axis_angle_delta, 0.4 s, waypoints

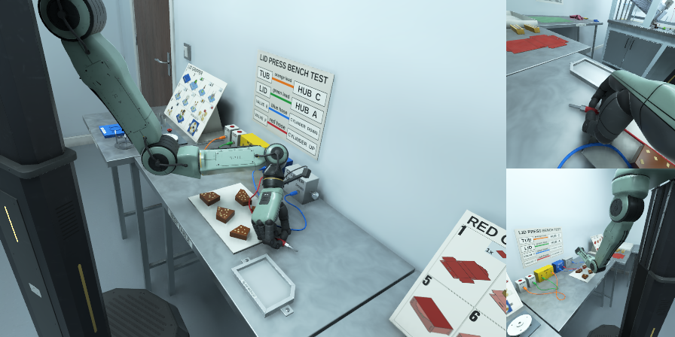R 222 -545 2, -6 -45 -89, -99 13 0, 0, tips 22 41 127, 25 67 130, 8 53 84, -13 49 76. Base. Camera -461 -766 641, 79 38 -49, 48 -88 8

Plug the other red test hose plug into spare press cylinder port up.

position: -0.5 0.9 4.0; rotation: -0.24 -0.02 0.97 6.5; thumb: 0.1 0.3 0.0; index: 0.1 -0.5 -0.1; middle: 0.0 0.0 -0.5; ring: 0.0 0.0 -0.4
base: 0.0 0.0 0.0
